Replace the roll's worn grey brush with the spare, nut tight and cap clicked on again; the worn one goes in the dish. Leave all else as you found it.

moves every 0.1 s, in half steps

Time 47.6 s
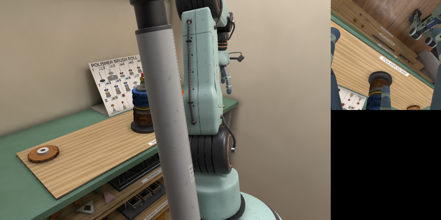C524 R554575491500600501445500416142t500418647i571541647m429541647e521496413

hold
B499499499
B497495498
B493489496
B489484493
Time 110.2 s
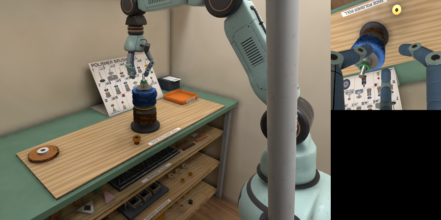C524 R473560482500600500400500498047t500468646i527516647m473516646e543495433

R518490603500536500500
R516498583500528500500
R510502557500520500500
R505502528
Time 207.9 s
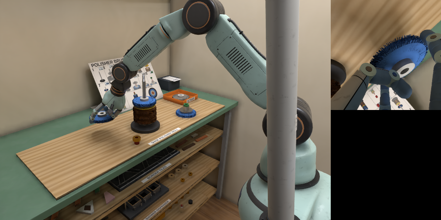C524 R439606480461589523423455545092t500526597i560531650m439532650e528505433

R498396500500508500500
R500396500500508500500
R500394502500508500500
R507396504500508500500
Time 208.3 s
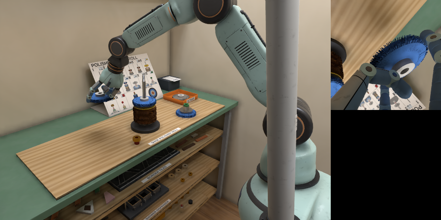C524 R439583480462589525426454549092t500526596i560531650m439532650e535498429

R518400508500508500500
R537410516500510500500
R553420524500510500500
R571440530500510498500
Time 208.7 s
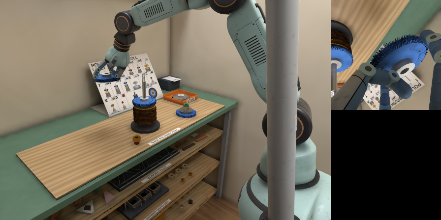C524 R449565484464589528430454554092t500526596i560531650m439532650e544492426

R585460535500510498500
R591480538500508500500
R594492539500508500500
R596500539500508498500
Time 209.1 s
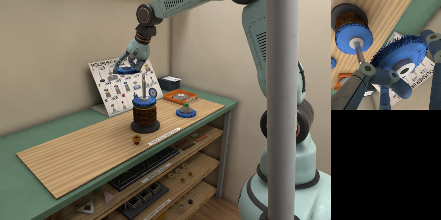C524 R469561493465589530433454559092t500526597i560531650m439532650e556486423

R589504536500508498500
R571504528501506498500
R548502519502504500500
R523500509
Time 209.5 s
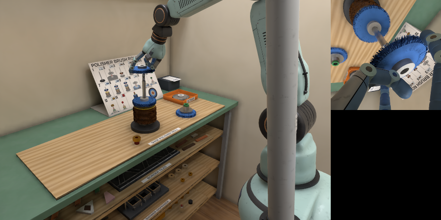C524 R482562498466589531436454561092t500526596i560531650m439532650e562483421

R507500502500502498500
hold
hold
R500512500
